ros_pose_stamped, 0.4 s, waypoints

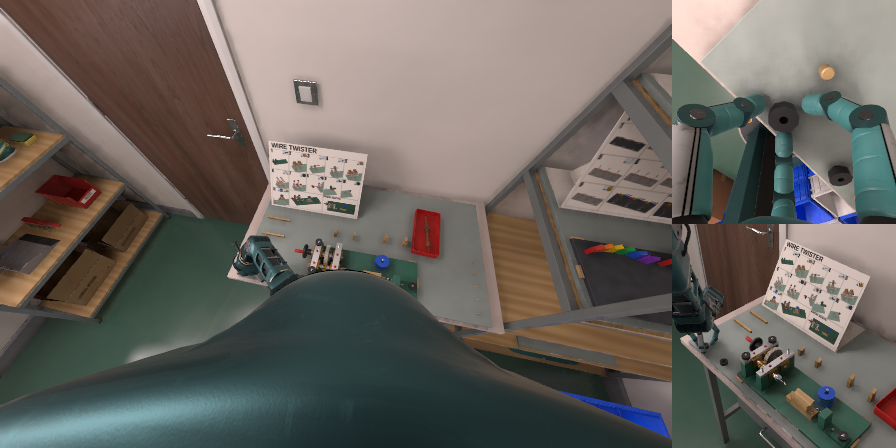R 359 341 29, 0 0 -100, 26 -96 0, 39, tips 0 -28 153, 24 14 153, -24 14 153. Base. Camera 97 5 919, 50 3 -87, 7 -100 0
pose: {position: {x: 0.3595, y: 0.3406, z: 0.0291}, orientation: {x: 0.991, y: 0.134, z: 0.002, w: 0.001}}
gripper: {position: 0.0394}
thumb: {thumb_x: 0.0000, thumb_y: -0.0280, thumb_z: 0.1525}
index: {index_x: 0.0244, index_y: 0.0141, index_z: 0.1526}
middle: {middle_x: -0.0241, middle_y: 0.0139, middle_z: 0.1526}
base: {forward: 0.0000, left: 0.0000, turn_left: 0.000}

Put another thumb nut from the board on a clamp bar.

pose: {position: {x: 0.3594, y: 0.3404, z: 0.0293}, orientation: {x: 0.991, y: 0.134, z: 0.002, w: 0.001}}
gripper: {position: 0.0282}
thumb: {thumb_x: 0.0000, thumb_y: -0.0230, thumb_z: 0.1525}
index: {index_x: 0.0194, index_y: 0.0111, index_z: 0.1526}
middle: {middle_x: -0.0191, middle_y: 0.0109, middle_z: 0.1526}
